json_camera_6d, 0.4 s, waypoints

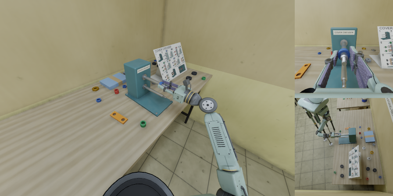R 89 -73 566, -73 -44 52, 68 -47 56, 32. Base. Head -12 40. Camera 479, 0 -76 -64
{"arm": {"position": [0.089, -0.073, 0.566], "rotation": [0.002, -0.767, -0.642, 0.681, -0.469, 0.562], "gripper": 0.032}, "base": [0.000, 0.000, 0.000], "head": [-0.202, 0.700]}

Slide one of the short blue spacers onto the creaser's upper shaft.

{"arm": {"position": [0.080, -0.078, 0.572], "rotation": [-0.001, -0.767, -0.642, 0.673, -0.475, 0.567], "gripper": 0.022}, "base": [0.000, 0.000, 0.000], "head": [-0.201, 0.700]}
